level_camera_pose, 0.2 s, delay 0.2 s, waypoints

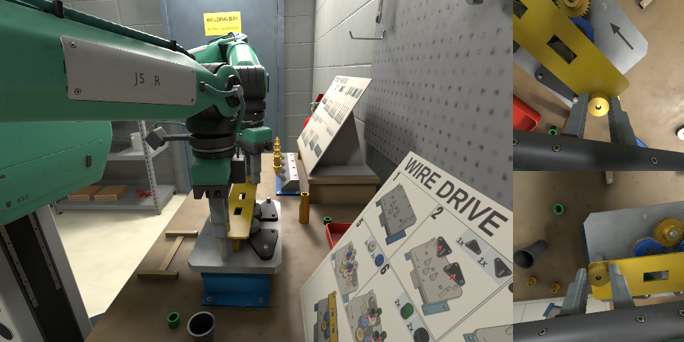R -66 232 372, 0 100 0, 2 0 100, 25. L -19 233 577, 0 100 0, -52 0 86, 25. Base. Camera 379, -1 36 93, 100 4 0
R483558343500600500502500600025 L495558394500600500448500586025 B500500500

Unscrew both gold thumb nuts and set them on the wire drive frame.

R484558343500600500431500573000 L495558394500600500403500525000
